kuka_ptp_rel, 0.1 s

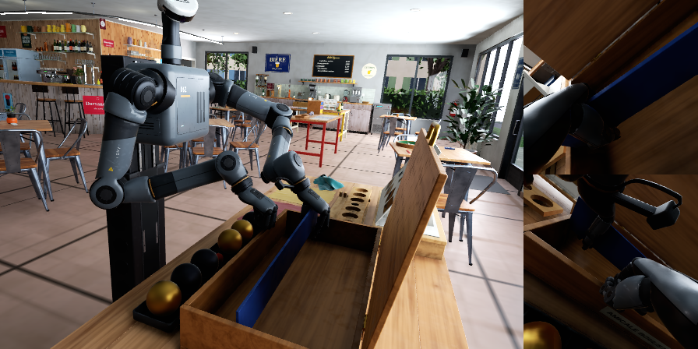R joints -16 13 -30 127 -17 -74 35, 431 -153 86, 3 2 -100, 99 -11 3, 0, tips 37 66 100, 25 43 64, 6 40 65, -13 37 60. L joints 68 27 -94 92 32 -63 94, 563 -62 68, -4 1 -100, -99 10 4, 1, tips 17 -34 124, 24 -52 125, 6 -52 125, -13 -52 121. Torso joints 700. Base. Camera 658 -1013 495, -26 93 -26, 96 29 6

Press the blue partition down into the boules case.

L: GRIP(0.0)
L: SET_thumb({thumb_x 1.5, thumb_y -12.6, thumb_z -5.0})
L: SET_index({index_x -0.6, index_y 6.7, index_z -3.2})
L: SET_middle({middle_x 0.0, middle_y 3.7, middle_z -1.6})
